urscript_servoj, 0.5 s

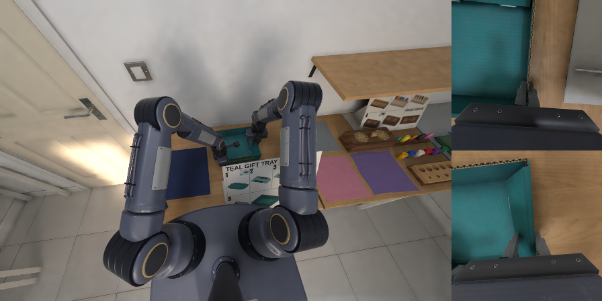R joints -1 60 -15 83 -13 36 2, 537 -251 45, 0 -1 -100, 2 -100 1, 32. L joints -24 70 1 92 -21 23 -45, 443 -67 32, 1 -21 -98, -100 -3 0, 2. Torso joints 589. Base. Head -8 58. Camera 41 -11 808, 52 -7 -85, -14 -99 0
servoj([-0.0137, 1.0440, -0.2649, 1.4493, -0.2227, 0.6349, 0.0367]) # right
rq_move(181) # right
servoj([-0.4115, 1.2162, 0.0122, 1.6034, -0.3700, 0.3929, -0.7826]) # left
rq_move(250) # left
set_torso([0.589])
set_base([0.000, 0.000, 0.0000])
set_head([-0.1380, 1.0109])

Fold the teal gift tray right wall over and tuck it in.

servoj([0.0731, 1.0733, -0.2081, 1.4196, -0.1994, 0.6193, -0.0300]) # right
rq_move(233) # right
servoj([-0.4065, 1.2223, 0.0214, 1.5920, -0.3700, 0.4047, -0.7920]) # left
rq_move(255) # left
set_torso([0.588])
set_head([-0.1397, 1.0111])
